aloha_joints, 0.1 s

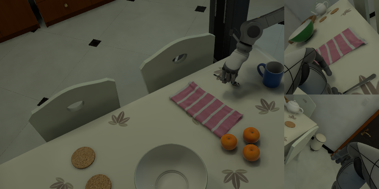R joints 111 31 -69 90 -103 93 -98, 552 103 401, 0 0 -100, 100 0 0, 104, tips 9 -10 133, 25 112 135, 7 113 135, -11 113 131. L joints -53 66 15 134 25 -47 57, 311 560 47, 0 1 -100, -94 -34 -1, 17, tips 16 -27 123, 17 -74 124, 7 -47 80, -11 -43 71. Torso joints 667. Camera 956 1273 1057, -20 -63 -75, -89 45 -13
[-0.931, 1.147, 0.265, 2.343, 0.434, -0.816, 0.990, 0.16, 0.016, -0.027, 0.123, 0.017, -0.074, 0.124, 0.007, -0.047, 0.080, -0.011, -0.043, 0.071, 1.937, 0.541, -1.204, 1.575, -1.796, 1.625, -1.707, 1.00, 0.009, -0.010, 0.133, 0.025, 0.112, 0.135, 0.007, 0.113, 0.135, -0.011, 0.113, 0.131, 0.667]

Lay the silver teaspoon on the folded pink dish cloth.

[-0.933, 1.132, 0.231, 2.397, 0.400, -0.833, 0.983, 0.17, 0.016, -0.027, 0.123, 0.017, -0.074, 0.123, 0.007, -0.047, 0.080, -0.011, -0.043, 0.071, 1.937, 0.540, -1.204, 1.575, -1.797, 1.625, -1.707, 1.00, 0.009, -0.010, 0.133, 0.025, 0.112, 0.135, 0.007, 0.113, 0.135, -0.011, 0.113, 0.131, 0.667]
